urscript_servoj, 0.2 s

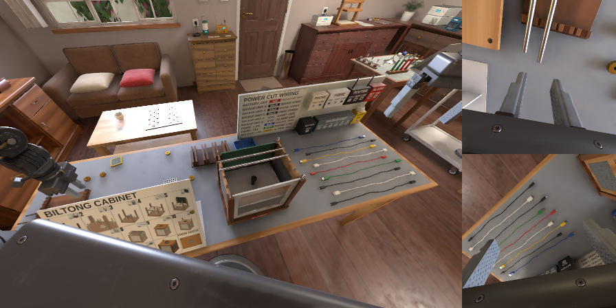R joints 142 33 -132 89 -84 42 132, 520 -360 1233, 0 0 -100, 0 100 0, 110. L joints 108 97 -122 93 -76 -2 22, 278 675 881, -1 -1 -100, 90 44 -1, 32. Torso joints 763. Base. Head 12 50. Camera 125 16 1455, 63 13 -77, 21 -98 0
servoj([2.4831, 0.5799, -2.3014, 1.5562, -1.4690, 0.7254, 2.3035]) # right
rq_move(0) # right
servoj([1.8792, 1.6894, -2.1334, 1.6256, -1.3233, -0.0416, 0.3910]) # left
rq_move(182) # left
set_torso([0.763])
set_base([0.000, 0.000, 0.0000])
set_head([0.2071, 0.8743])

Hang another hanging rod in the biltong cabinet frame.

servoj([2.4835, 0.5780, -2.3027, 1.5529, -1.4703, 0.7269, 2.3004]) # right
servoj([1.7197, 1.7155, -2.0003, 1.4324, -1.2921, 0.0153, 0.1761]) # left
set_torso([0.762])
set_base([0.000, 0.000, 0.0005])
